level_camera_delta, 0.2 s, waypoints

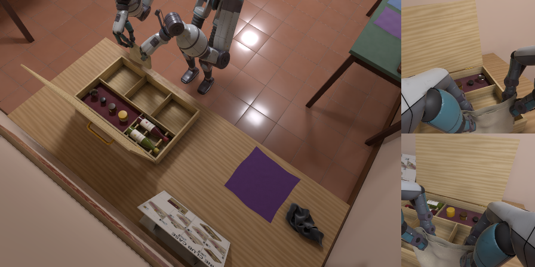R -293 1138 1018, 34 91 -24, -59 0 -81, 0, tips 21 42 154, 29 62 155, 5 63 155. L -210 1139 957, -33 91 25, 61 0 80, 0, tips 21 -46 155, 30 -66 156, 5 -65 155. Base. Camera 2197, 7 91 40, 100 -8 0

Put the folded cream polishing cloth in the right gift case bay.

R486500496500499501500t502517495i499492497m501496498 L485500496500502500500t501480494i499511496m501505498 B500500500
